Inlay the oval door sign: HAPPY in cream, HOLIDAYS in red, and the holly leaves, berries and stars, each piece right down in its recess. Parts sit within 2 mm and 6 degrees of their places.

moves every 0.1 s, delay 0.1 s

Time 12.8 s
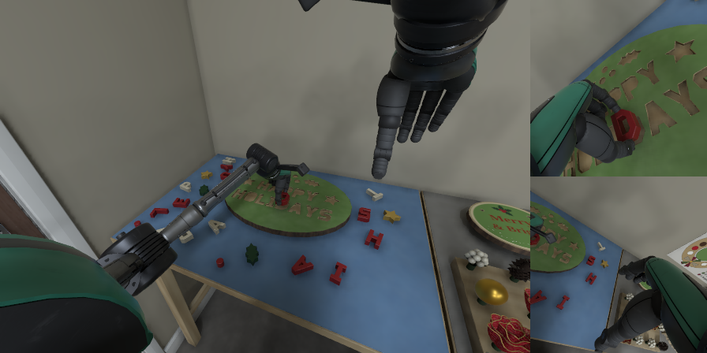C533 R539534319500600500555500583096t515488623i521606624m504606625r487607622l472604602e590507246 L508617398499600500460500409029t515484625i515425625m506455562r490457556l478459551e440582315 E533529

hold
L498504500500501499500
L498509501
L498510501
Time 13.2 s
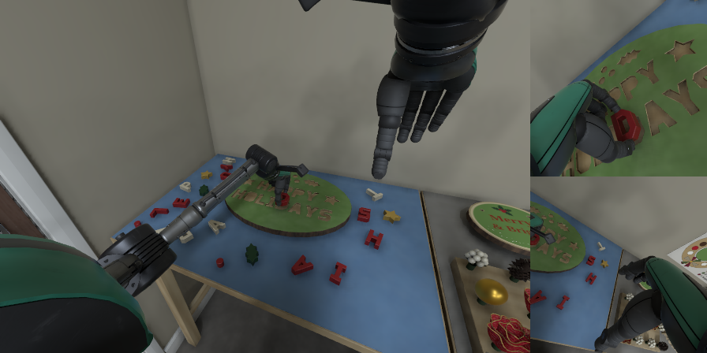C533 R539534319500600500555500583096t515488623i521606624m504606625r487607622l472604602e590507246 L508618398500600500459500409029t515484625i515425625m506455562r490457556l478459551e440583315 E533529

L500508500500501500500
L500507500
L500507500
L500505500
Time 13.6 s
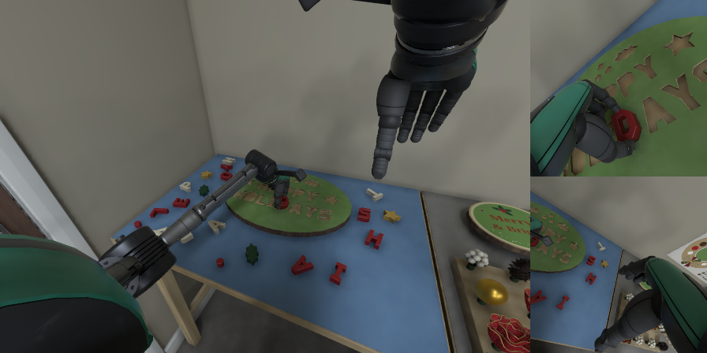C533 R539534319500600500555500583096t515488623i521606624m504606625r487607622l472604602e590507246 L508621398500600500458500409029t515484625i515425625m506455562r490457556l478459551e440584314 E533529

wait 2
Lt500491499i501509499
Lt500501500i500501500
Li500499500
Lt500501500i500498500
Lt500502500i500498500
Lt500503500i500498500
Lt500506500i500495500m500501504r500501504l500500502
Lm500502507l500501503
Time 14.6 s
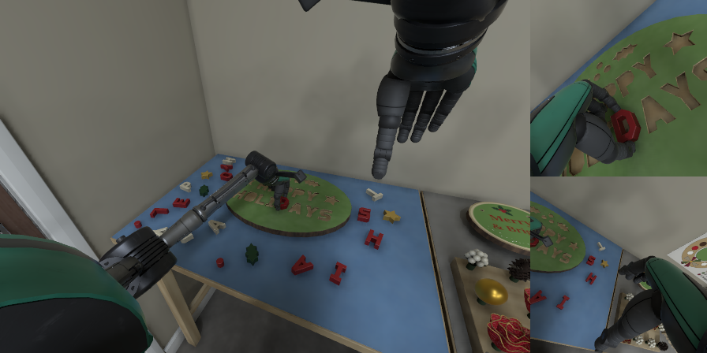C533 R539534319500600500555500583096t515488623i521606624m504606625r487607622l472604602e590507246 L508622398500600500458500409033t515487625i515421625m506455562r490457556l478459551e440584314 E533529

L500500499m500502508r500502507l501502506
Lm500500506
L499495499m500499505r500499503l500500503
L499485500r500500502l500500502
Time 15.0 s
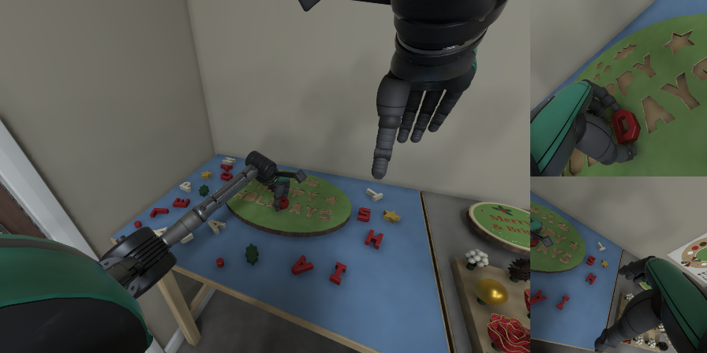C533 R539534319500600500555500583096t515488623i521606624m504606625r487607622l472604602e590507246 L508622398500600500458500409039t515491625i515418625m506457571r490459563l479461557e440584314 E533529

L502476496t500499500m500500502r500500502l500500502
L506475488500501500500t500498500m500500501
L512481474500502500500r500501501
L519489459500503500500t500498500r500501501
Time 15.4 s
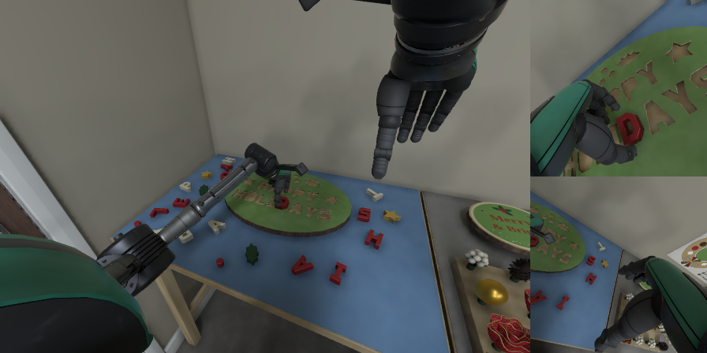C533 R539534319500600500555500583096t515488623i521606624m504606625r487607622l472604602e590507246 L508615396500600500458500409039t515491625i515418625m506457574r490459565l479461559e439583315 E533529

L524495448500504500500
L526497445499505500500e495509491
L526498445499505501500
L526499445499505501500
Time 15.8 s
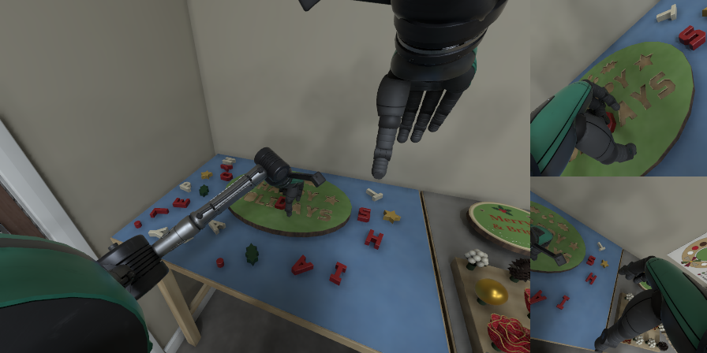C533 R539534319500600500555500583096t515488623i521606624m504606625r487607622l472604602e590507246 L517611378500600501453501412037t515489625i515418625m506456574r490460566l479461559e436586311 E533529

L527501444499505500500
L527502444499505500500
L526504445499504500500
L524504448500504500500
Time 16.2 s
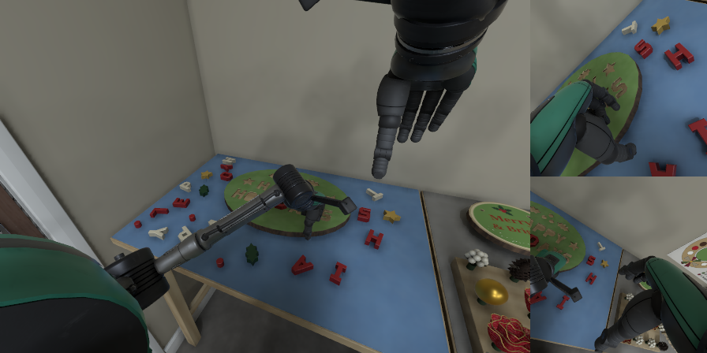C533 R539534319500600500555500583096t515488623i521606624m504606625r487607622l472604602e590507246 L527612355500600500448500415037t515489625i515418625m506456574r490460566l479461559e438591307 E533529

L520507457500504500500
L515512469
L509516483499502501500
L504517492
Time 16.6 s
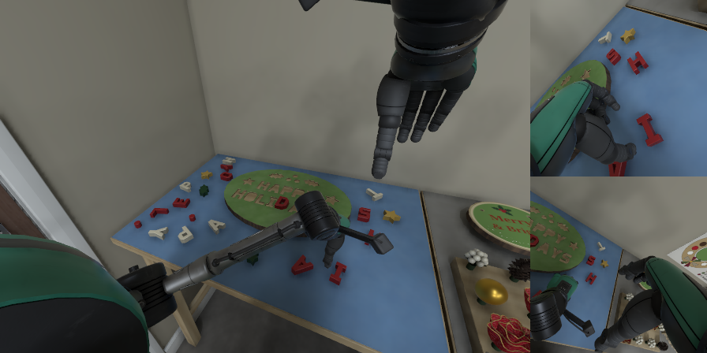C533 R539534319500600500555500583096t515488623i521606624m504606625r487607622l472604602e590507246 L536614338500600501444501417037t515489625i515418625m506456574r490460566l479461559e442595304 E533529

L500513499
hold
hold
hold
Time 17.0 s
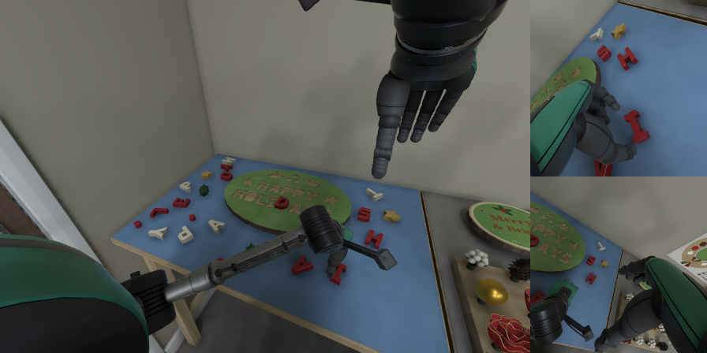C533 R539534319500600500555500583096t515488623i521606624m504606625r487607622l472604602e590507246 L536620336499600500443499418037t515489625i515418625m506456574r490460566l479461559e442596302 E533529

L503504497t500503500i500496500
L506509494
L505512495
L502512498
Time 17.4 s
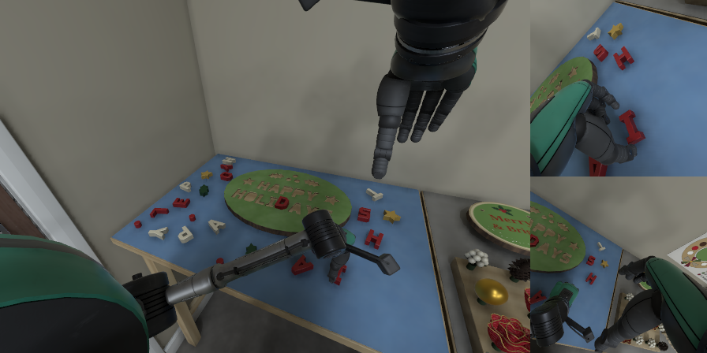C533 R539534319500600500555500583096t515488623i521606624m504606625r487607622l472604602e590507246 L538622335499600500443499418041t515492625i515414625m506456574r490460566l479461559e443597301 E533529

L500510499
L500508500
hold
L500501500
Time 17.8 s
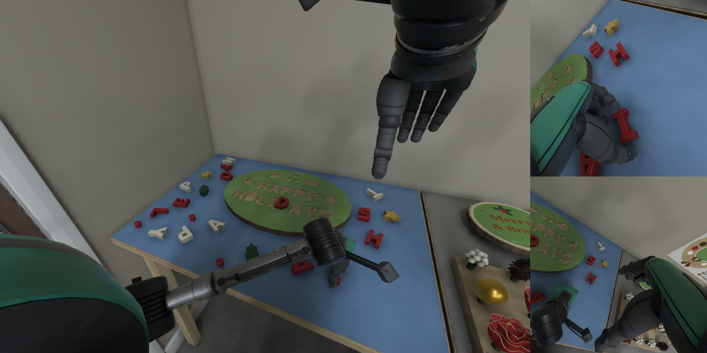C533 R539534319500600500555500583096t515488623i521606624m504606625r487607622l472604602e590507246 L538626334499600500443499418042t515492625i515414625m506456574r490460566l479461559e443598300 E533529

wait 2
Lt500498500i500503500
Lt500496500i500505500
Li500505500
Lt500496500i500505500
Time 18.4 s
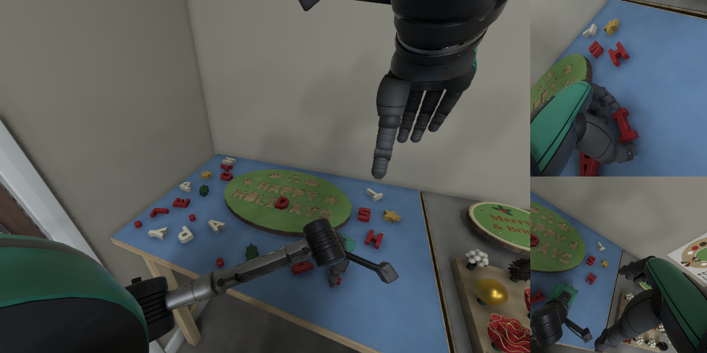C533 R539534319500600500555500583096t515488623i521606624m504606625r487607622l472604602e590507246 L538626334499600500443499418038t515490625i515417625m506456574r490460566l479461559e442598300 E533529

Li500505500
Lt500497500i500505500
Lt500497500i500505500
Lt500496500i500505500
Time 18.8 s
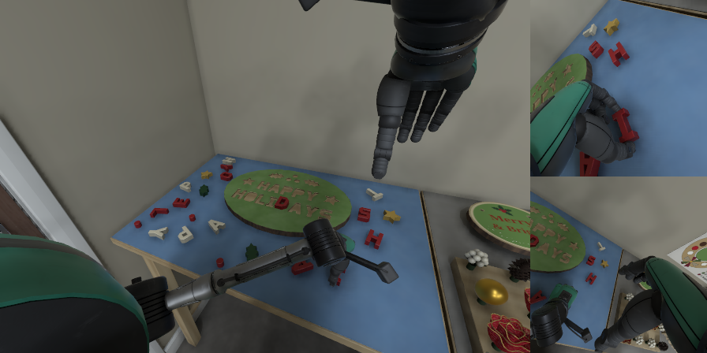C533 R539534319500600500555500583096t515488623i521606624m504606625r487607622l472604602e590507246 L538626334499600500443499418032t515486625i515423625m506456574r490460566l479461559e442598300 E533529

Lt500497500i500503500
Lt501491499i501509499m500500498r500500498l500500499
Lt501484498i502515497m500500497r500500497l501500497
Lt501483497i502517496m500500497
L500498500t501481497i502519496m500500497r500500497
L500489500m500500497r500500497l500500498
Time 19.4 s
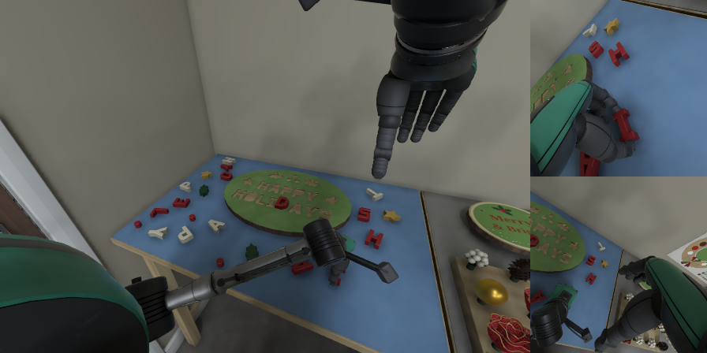C533 R539534319500600500555500583096t515488623i521606624m504606625r487607622l472604602e590507246 L538626334499600500443499418029t515485625i516425625m506456571r490460563l479461557e442598300 E533529

L499479501m500500497l500500498e502495508
L495472508500499500500m500500497r500500497l500500498e501492511
L489471519500498500500m500500497l500499498e497490513
L479476537500497500500m500500497r500499497l500499498
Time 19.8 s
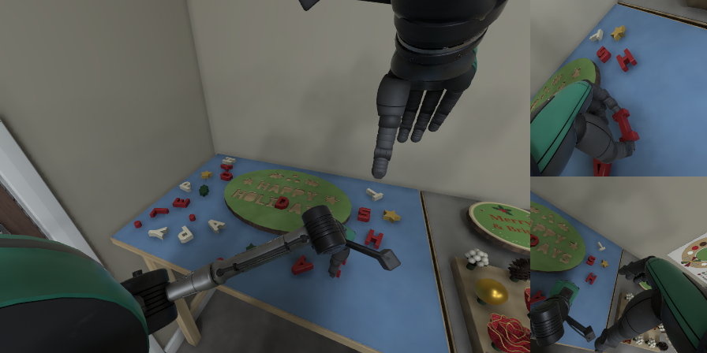C533 R539534319500600500555500583096t515488623i521606624m504606625r487607622l472604602e590507246 L537617336500600500444500417029t515485625i516426625m506456567r490460560l479460554e443596302 E533529

L470484550500496500500
L465490559500495500500m500499497l500499498
L465493560500495500500r499499499
L465497560500495500500
